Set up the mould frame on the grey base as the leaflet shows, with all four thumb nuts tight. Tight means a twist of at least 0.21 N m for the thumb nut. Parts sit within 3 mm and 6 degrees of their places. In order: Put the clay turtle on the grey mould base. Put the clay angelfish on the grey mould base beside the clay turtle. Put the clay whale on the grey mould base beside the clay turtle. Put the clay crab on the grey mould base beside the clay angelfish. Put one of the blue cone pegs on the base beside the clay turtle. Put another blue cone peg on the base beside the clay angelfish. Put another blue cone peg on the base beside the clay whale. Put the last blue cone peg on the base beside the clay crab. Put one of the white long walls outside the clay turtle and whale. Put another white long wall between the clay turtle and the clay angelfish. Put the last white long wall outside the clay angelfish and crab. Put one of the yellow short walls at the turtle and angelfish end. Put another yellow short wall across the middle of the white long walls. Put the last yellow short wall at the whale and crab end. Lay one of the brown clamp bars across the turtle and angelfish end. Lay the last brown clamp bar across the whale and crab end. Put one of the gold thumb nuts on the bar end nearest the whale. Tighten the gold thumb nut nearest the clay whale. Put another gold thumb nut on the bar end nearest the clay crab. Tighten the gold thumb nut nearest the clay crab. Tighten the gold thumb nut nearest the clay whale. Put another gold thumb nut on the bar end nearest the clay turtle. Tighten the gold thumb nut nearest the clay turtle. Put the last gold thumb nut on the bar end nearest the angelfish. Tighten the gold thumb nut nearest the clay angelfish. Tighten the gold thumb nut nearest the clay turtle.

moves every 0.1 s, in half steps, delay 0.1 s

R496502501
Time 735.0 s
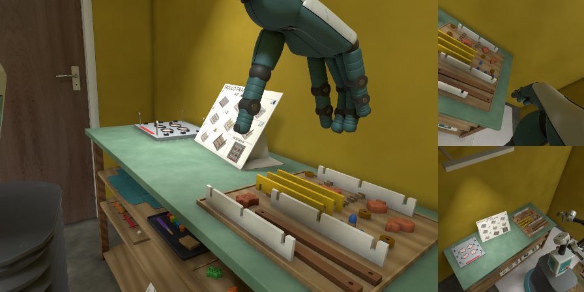C516 R520519331500600500592500539096t515488623i521606624m504606625r487607622l472604602e429455279

R496498499
R494488499e504482512
R494476499500500498500e504468510
R494464499e502450514
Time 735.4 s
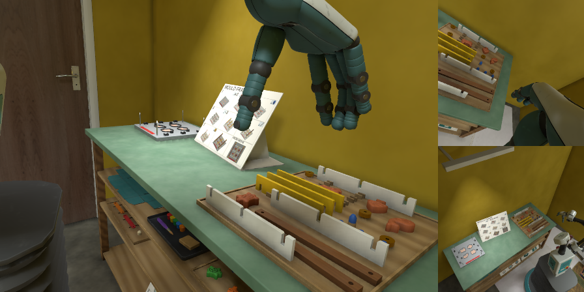C516 R520516331500600500592500539096t515488623i521606624m504606625r487607622l472604602e428452279

R494456499e504440522
R496450499500500500500e500434526
R493438497502500498500e494434523
R489438496501500496500e490440514
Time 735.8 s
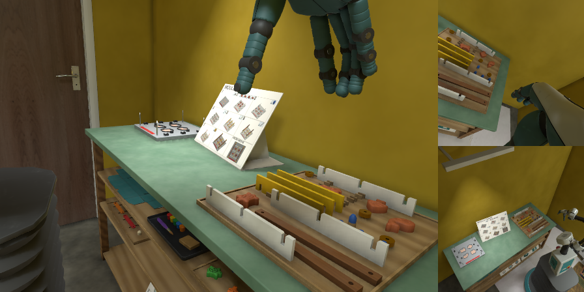C516 R520505331501600501592499539096t515488623i521606624m504606625r487607622l472604602e426440281

R483436495501500496500e487446504
R483438495501500496500e486448500
R483434495503500495500e486446500
R483432495503500493500e486446500
